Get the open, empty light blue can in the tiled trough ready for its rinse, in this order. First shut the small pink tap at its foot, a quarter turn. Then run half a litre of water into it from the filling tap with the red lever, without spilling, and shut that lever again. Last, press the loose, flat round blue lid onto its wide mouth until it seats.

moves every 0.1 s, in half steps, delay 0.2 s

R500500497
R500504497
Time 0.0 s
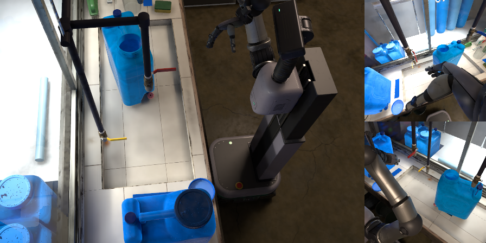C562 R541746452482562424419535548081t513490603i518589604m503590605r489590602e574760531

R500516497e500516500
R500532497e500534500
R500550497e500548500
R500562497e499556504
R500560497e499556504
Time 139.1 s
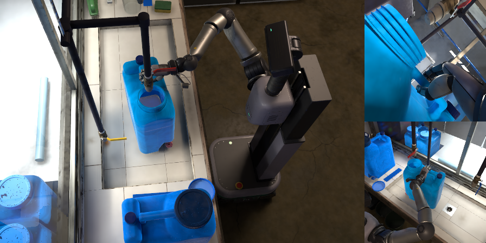C562 R471815460431570480433428481014t513528602i517554604m503554604r490557602e558800538

R508468486
R508462486t502522491i500486495m501495498
R510462487t501521492i500487496
R513462490t501520492i500488496m501497499
R511472493t501519493m500497499
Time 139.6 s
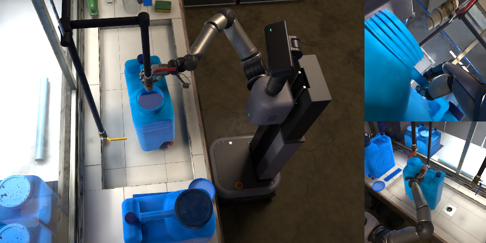C562 R471812458431570480433428481014t513527603i517554604m503553604r489554602e558799536

Rt501518493i500489496
Rt502517494
Ri500490497m500498499
hold
hold
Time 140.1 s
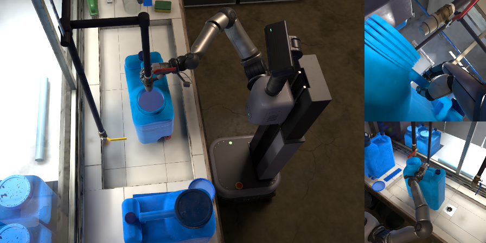C562 R472809458431570480433428481014t512526603i518553604m503553604r489553601e559797535

hold
Rt502517495
R508490499i499491497
R510490500
hold
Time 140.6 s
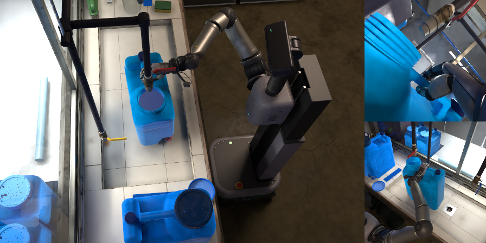C562 R472809458431570480433428481015t512526603i518553604m503553604r489553602e559797535

hold
hold
hold
R521490512
R537488527500498500500
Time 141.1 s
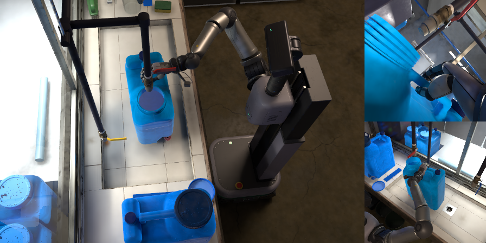C562 R473808458431570480433428481015t512525603i517553604m503553604r489553601e559797535

R551484546500496500500
R555484556
R544488563501496498500
R528492568501496498500
R507496572
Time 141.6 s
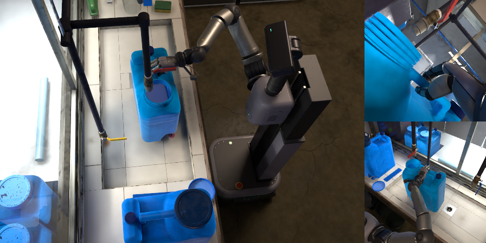C562 R480807466431569479434428480015t513525603i517553604m503553604r489553601e565799543

R493498573e518556545
R486502568
R486506563
R488510554
R492510545t502517494m500499500
